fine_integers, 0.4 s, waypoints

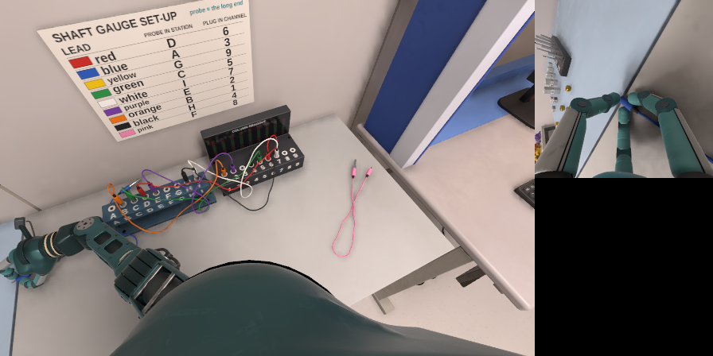R 379 580 879, -12 76 -64, 10 -63 -77, 15, tips 0 -15 153, 14 8 153, -14 8 153. Base. Camera 99 -15 1557, 55 -11 -83, -20 -98 0
37901,58042,87923,-22581,-1729,812,1501,0,-1510,15275,1398,807,15292,-1400,808,15291,0,0,0

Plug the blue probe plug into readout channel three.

37841,58011,87604,-22619,-1710,836,0,0,-147,14543,-322,-162,14205,322,-262,14210,9,0,4
